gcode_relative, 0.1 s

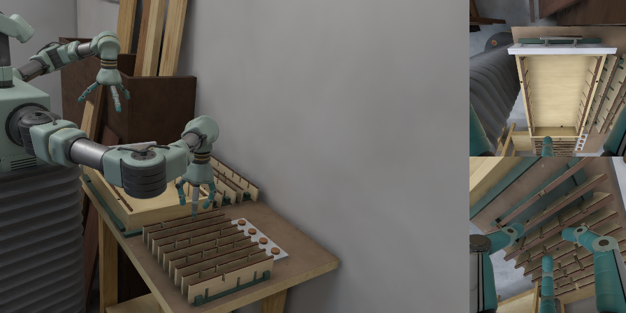R 371 -473 125, 1 1 -100, 24 -97 -1, 56, tips 0 -45 147, 27 16 147, -27 16 147. L 454 150 265, 1 0 -100, 95 30 1, 142, tips 0 109 127, 95 -55 129, -95 -55 129. Base. Camera -367 -1246 715, 70 61 -37, 68 -72 11

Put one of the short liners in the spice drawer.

T1 G91 G1 X-5.8 Y-19.0 Z-0.3 A0.1 B0.0 C-3.7 S37.2
T1 M100 (thumb) 0.0 3.0 0.0
T1 M100 (index) 1.9 0.3 0.0
T1 M100 (middle) 1.1 -0.7 0.0
